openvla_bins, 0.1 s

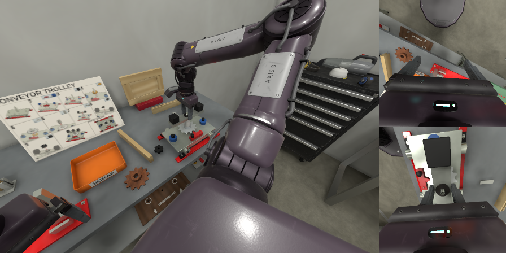R -14 -58 640, 0 74 67, -63 -53 57, 42. L -250 223 222, 0 74 68, -46 60 -65, 110. Camera 538, 0 -74 -68

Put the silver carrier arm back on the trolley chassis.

128 128 129 128 128 128 74 128 128 128 128 128 128 255
